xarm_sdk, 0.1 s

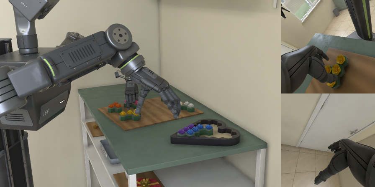R 524 -218 308, 0 0 -100, 100 0 0, 81, tips 13 -10 103, 18 89 104, 3 89 105, -11 90 102, -24 88 86. L 238 502 74, 0 1 -100, -18 98 1, 31, tips 13 -9 104, 13 -69 105, 5 -37 62, -9 -34 56, -18 -33 50. Base. Camera 699 -1039 603, -24 93 -28, 97 24 -4
right.set_servo_cartesian([524.2, -217.7, 308.4, -179.9, 0.1, 90.0])
right.set_gripper_position(850)
right.move_thumb(12.5, -10.3, 103.3)
right.move_index(17.7, 89.0, 104.3)
right.move_middle(3.3, 89.5, 105.3)
right.move_ring(-10.5, 89.9, 102.2)
right.move_little(-23.7, 87.8, 85.8)
left.set_servo_cartesian([237.9, 501.5, 73.6, 179.7, 0.0, -169.4])
left.set_gripper_position(328)
left.move_thumb(13.0, -9.3, 104.5)
left.move_index(13.0, -69.5, 105.2)
left.move_middle(5.3, -36.6, 62.2)
left.move_ring(-8.5, -33.6, 55.6)
left.move_little(-18.1, -32.9, 49.7)
base.move(0.0, 0.0, 0.0)

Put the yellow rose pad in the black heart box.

right.set_servo_cartesian([524.2, -217.8, 308.4, -179.9, 0.0, 90.0])
left.set_servo_cartesian([238.8, 502.2, 64.8, 179.7, 0.0, -169.4])
left.set_gripper_position(331)
left.move_thumb(13.0, -9.0, 104.5)
left.move_index(13.0, -69.6, 105.2)
left.move_middle(5.3, -36.7, 62.3)
left.move_ring(-8.4, -34.0, 55.5)
left.move_little(-17.9, -32.9, 49.8)
